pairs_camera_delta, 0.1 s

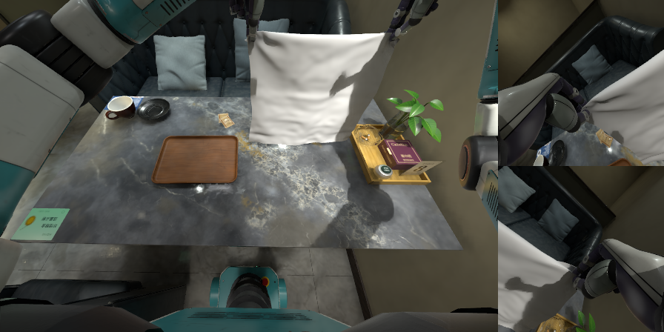R 368 -337 420, 1 38 93, 1 -93 38, 0, tips 16 40 121, 24 52 120, 5 51 123, -8 28 64, -17 31 56. L 8 -334 419, 0 37 93, -1 93 -37, 0, tips 17 -41 121, 23 -57 121, 7 -54 122, -8 -28 64, -17 -31 57. Camera 562, 0 -53 -85

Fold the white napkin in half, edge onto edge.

R: position x=+2 y=-29 z=-9 rotation rx=+1.5 ry=+0.1 rz=+0.1 thumb thumb_x=+0 thumb_y=+11 thumb_z=-4 index index_x=-2 index_y=-6 index_z=-2 middle middle_x=+0 middle_y=-6 middle_z=-3 ring ring_x=+0 ring_y=+0 ring_z=-1 little little_x=+0 little_y=+0 little_z=+1 | L: position x=+1 y=-31 z=-8 rotation rx=+1.4 ry=+0.3 rz=-0.1 grip=+1 thumb thumb_x=-1 thumb_y=-10 thumb_z=-4 index index_x=-1 index_y=+5 index_z=-1 middle middle_x=-1 middle_y=+5 middle_z=-2 ring ring_x=+0 ring_y=+0 ring_z=-1 little little_x=+0 little_y=+0 little_z=+1
